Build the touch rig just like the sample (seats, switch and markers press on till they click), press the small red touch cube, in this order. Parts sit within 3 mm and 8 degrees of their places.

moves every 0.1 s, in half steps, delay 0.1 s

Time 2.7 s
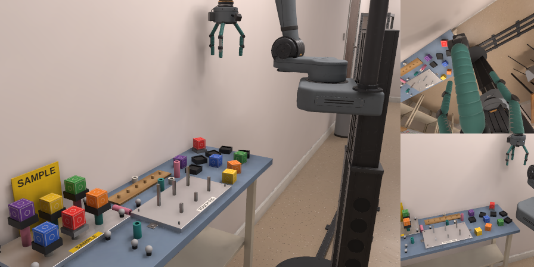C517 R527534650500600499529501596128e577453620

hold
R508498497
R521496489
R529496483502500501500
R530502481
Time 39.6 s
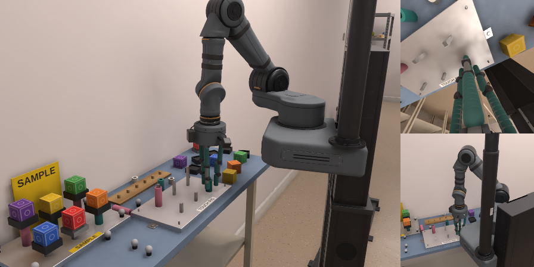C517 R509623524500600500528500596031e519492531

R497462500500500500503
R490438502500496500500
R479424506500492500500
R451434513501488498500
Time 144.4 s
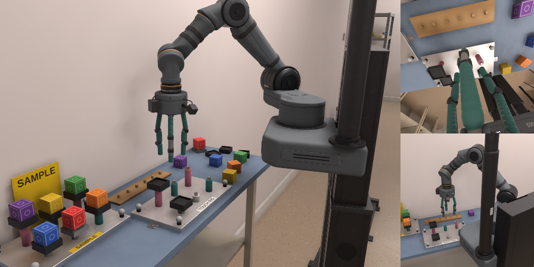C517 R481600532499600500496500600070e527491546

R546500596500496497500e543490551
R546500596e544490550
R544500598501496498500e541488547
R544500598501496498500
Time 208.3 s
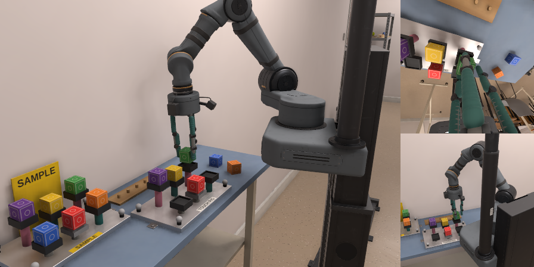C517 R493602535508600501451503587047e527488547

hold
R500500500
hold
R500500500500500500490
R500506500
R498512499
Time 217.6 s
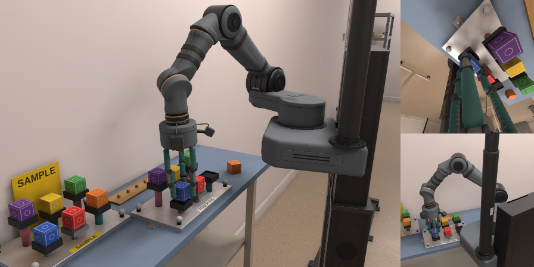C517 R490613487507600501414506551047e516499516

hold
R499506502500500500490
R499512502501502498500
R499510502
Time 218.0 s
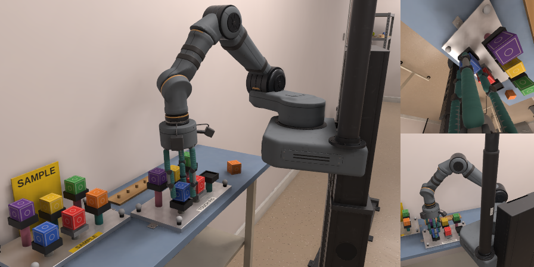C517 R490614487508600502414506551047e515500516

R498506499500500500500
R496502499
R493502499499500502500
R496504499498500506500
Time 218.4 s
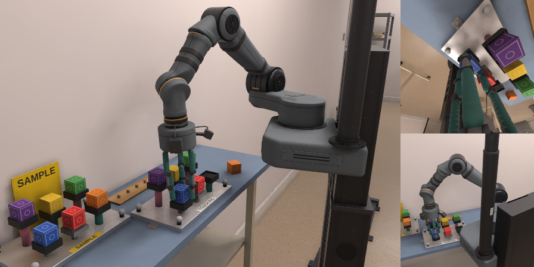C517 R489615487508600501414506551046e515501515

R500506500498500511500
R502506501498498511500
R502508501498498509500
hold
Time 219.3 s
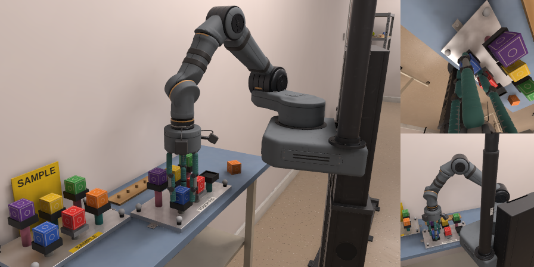C517 R490616487500600500414500551046e519500516

hold
hold
hold
hold
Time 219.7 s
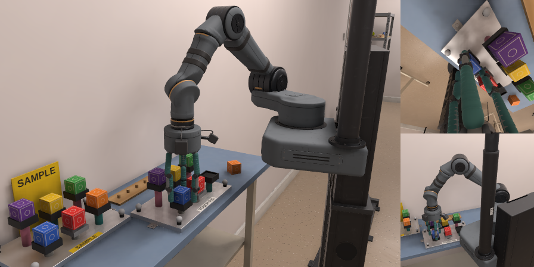C517 R490616487500600500414500551058e519500516

hold
R500480500
R500454503
R505428510500502500503
R513418522500506500500
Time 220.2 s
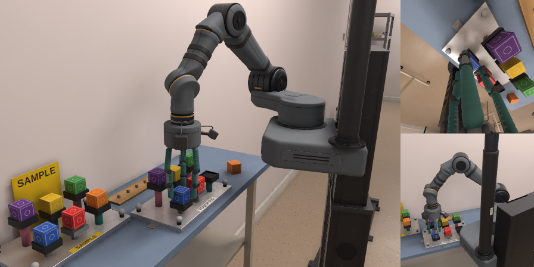C517 R490610487500600499414500551058e522494520

R529440552500510500500
R545470582501514498500
R554490596501518498500
R556498597501520498500
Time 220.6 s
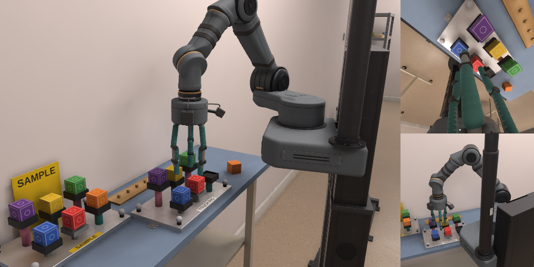C517 R497598500499600499419500558061e533486533

R554500596501520498500
R553500594501522498500
R554500596501524498500
R554500596501522498500
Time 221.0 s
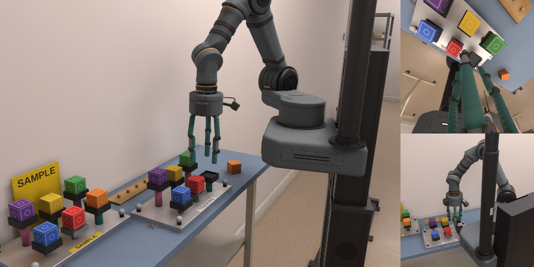C517 R508598521499600499429500571061e545481545

R554500596501522498500
R554502596503524497500e556492542
R553506594503524497500e555500535
R554512593501522498500e553502531
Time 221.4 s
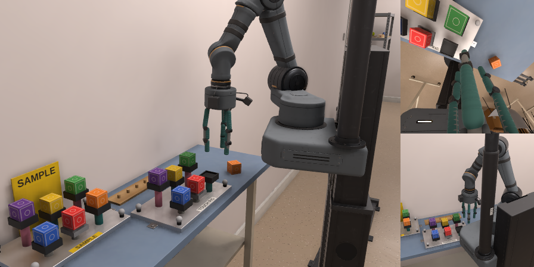C517 R520599542500600499443500582061e557479555

R554522593501520498500e539506529
R551532590501520498500e522510530
R542550577501518498500
R532566560503514500500
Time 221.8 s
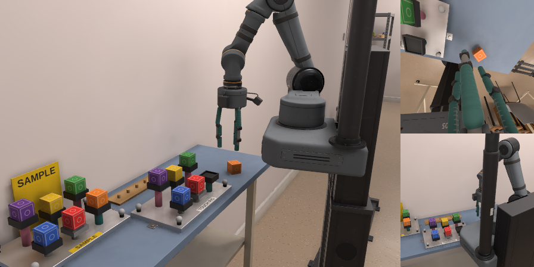C517 R532606564500600499458501591061e561481562

R518564537503510500500
R507552514
R500530503502502501500
R498512499
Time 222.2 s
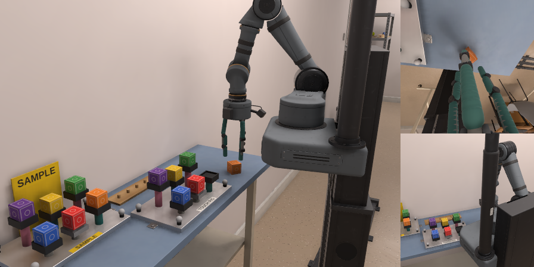C517 R534618569500600499462501593061e553488566

hold
hold
hold
hold
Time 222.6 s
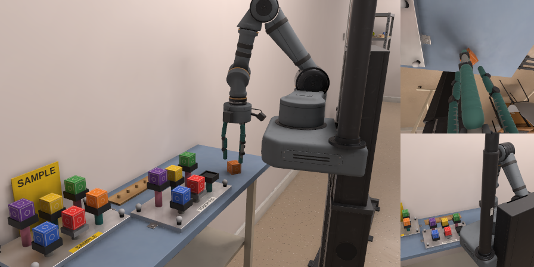C517 R534618569500600500462500593061e553488566

R499510502
R499524502
R500536500
R498542499500500500493
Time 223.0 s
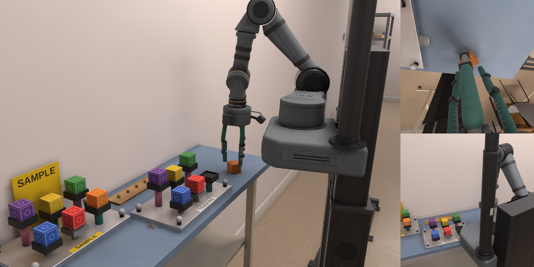C517 R534623569500600500462500593061e549491566

R500534500
R500522500
R500510500
hold
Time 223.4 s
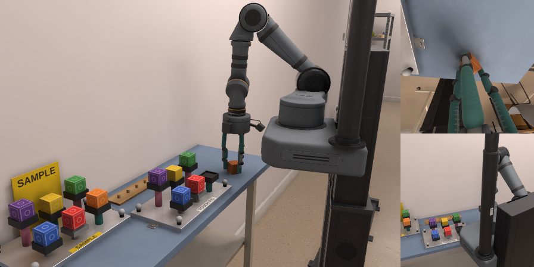C517 R534628569500600500462500593054e545496567

hold
R500500500500500500490
hold
hold
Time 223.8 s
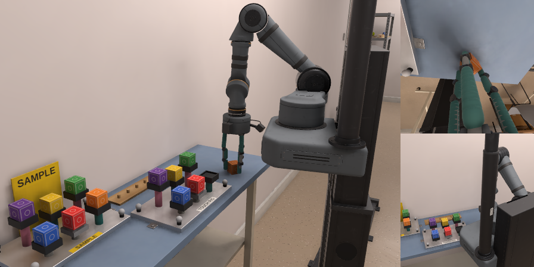C517 R534628569500600500462500593048e545496567

hold
hold
hold
R498480499500498500500
R497456495498492499500
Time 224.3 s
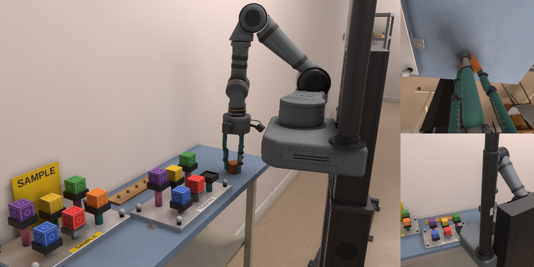C517 R534625569500600500461500592047e546495567

R490434478500484497500
R480424459500476497500e542448465
R468432440498470496500e532460461
R460446422498466496500
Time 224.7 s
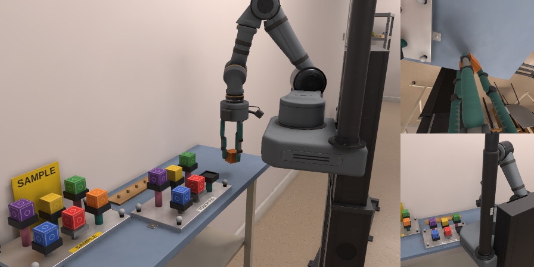C517 R530611561502600499447502585047e554484560

R453462414500464494500
R452474410500462494500
R452482407500462494500
R452488407498466496500
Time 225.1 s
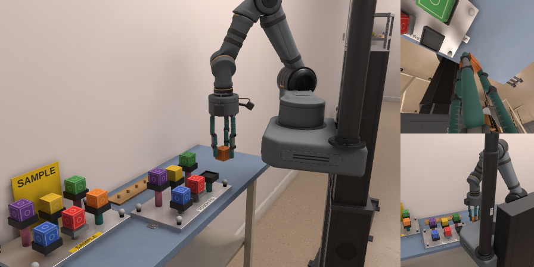C517 R520605541506600501426504567047e548483551

R450494408498470496500
R453500414498474496500
R468512440498482499500
R485520468497492500500
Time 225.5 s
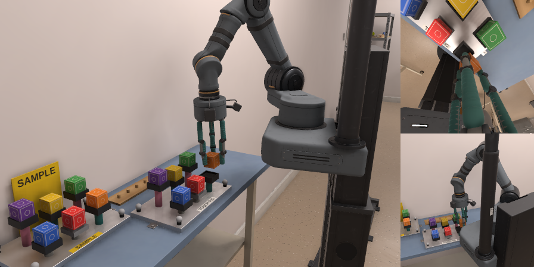C517 R511606523508600502414506551047e538486541

R496516489
R498508499
hold
hold
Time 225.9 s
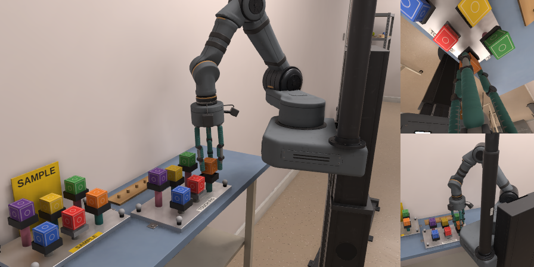C517 R510608522508600501414506551047e536487540

hold
R500506503500500500490
R499512502
R499510502
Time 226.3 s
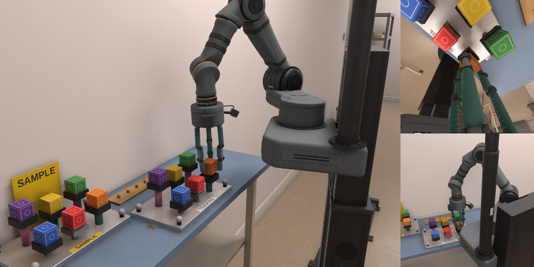C517 R510609523508600501414507551047e535488539

R497506500
R496502499
R494502498500500503500
R497504500499500507500
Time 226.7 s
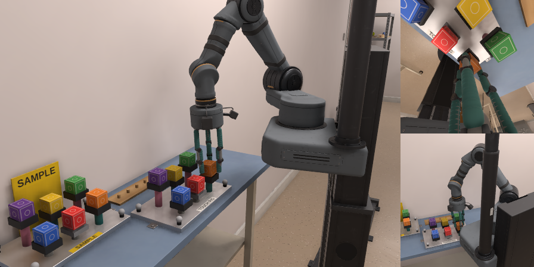C517 R510610522507600501414505551046e534488539

R502506501498500511500e526498504
R502506501496500510500
R502508501498498506500
hold
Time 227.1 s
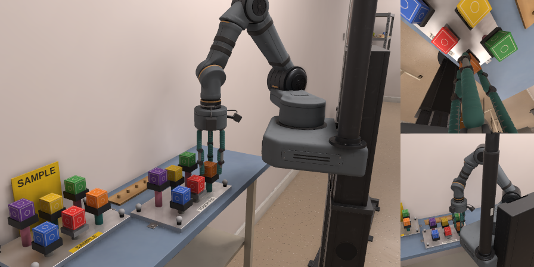C517 R510611523501600499414501551046e538488540

R500502500499500502500
hold
hold
hold
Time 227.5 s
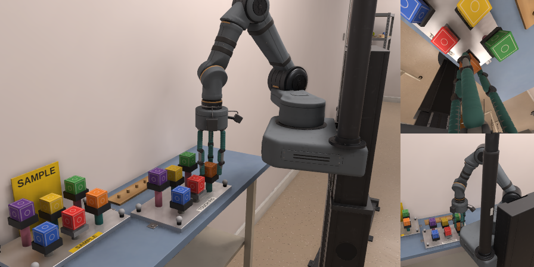C517 R510611523500600499414501551046e538488540

R500502500500500500512
hold
hold
hold
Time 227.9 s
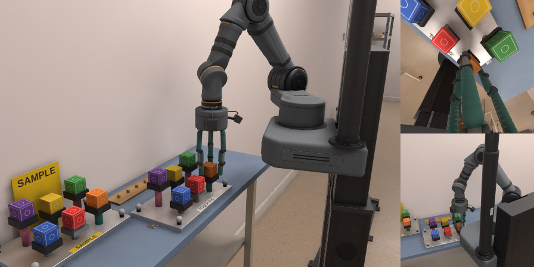C517 R510612523500600499414501551059e538488540

hold
hold
R500480500
R498462496
R483456477
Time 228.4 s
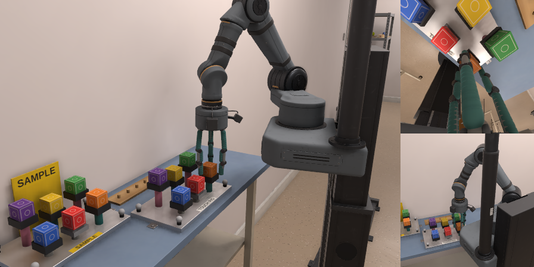C517 R510607522500600499414501550058e541486541

R466460454501500498460
R452476434501500498460
R447496427500500500460
R463512446500500500461
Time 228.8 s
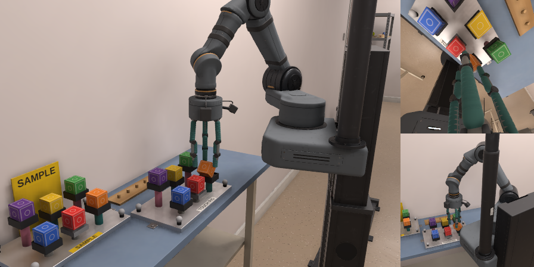C517 R501602510501600499414501550043e535487536

R480520472
R492516488
R497508497
hold
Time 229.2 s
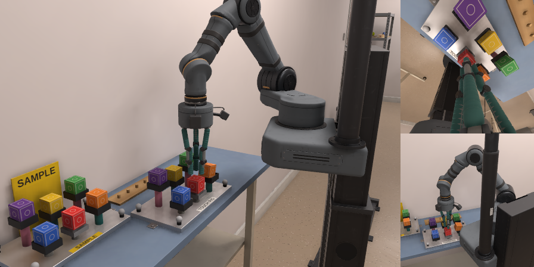C517 R499605506501600499414501551012e531490532

R502502501
hold
hold
R500480500499500502540
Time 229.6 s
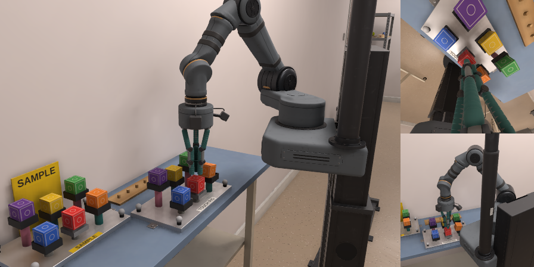C517 R499605506501600499414501551012e531490532

R506462505497500503540
R526456528489502506540
R546462551482502511540
R559480566478502513534
